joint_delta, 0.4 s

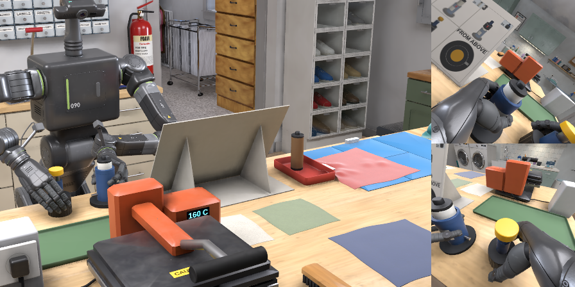R joints 110 78 -121 111 84 -28 48, 484 -298 887, 2 50 -87, 100 -5 0, 88, tips 15 -5 124, 21 97 126, 4 98 126, -12 99 122, -28 99 105. L joints 53 6 -80 100 -23 -70 154, 504 -167 907, 51 -81 -28, -85 -53 -1, 40, tips 15 -20 124, 21 -74 125, 5 -77 125, -12 -80 121, -27 -88 110. Torso joints 247. Base. Camera 1957 -902 1539, -74 59 -31, 62 78 0

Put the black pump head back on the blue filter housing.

R501500500500500500500472t500516500i500484500m500483500r500485500l500487504 L498502499499501500501485t498465488i499521494m500512497r500505499l500499500
